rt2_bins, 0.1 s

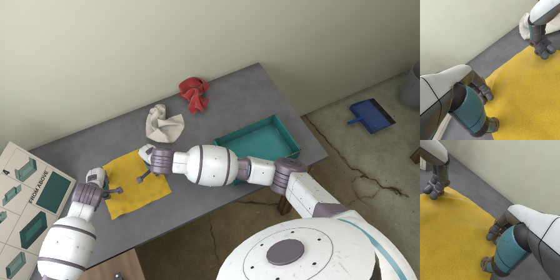R 796 60 765, 2 0 -100, 100 4 2, 39, tips 21 28 153, 30 88 155, 6 88 154. L 807 262 764, 3 -1 -100, -98 17 -3, 41, tips 21 -27 153, 30 -88 154, 6 -88 154. Base. Camera 112 144 2007, 46 -24 -85, -51 -86 -4

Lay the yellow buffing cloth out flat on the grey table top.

0 128 128 126 128 128 128 170 128 128 128 128 128 128 128 128 128 128 128 126 128 128 128 168 128 128 128 128 128 128 128 128 128 128 128 128
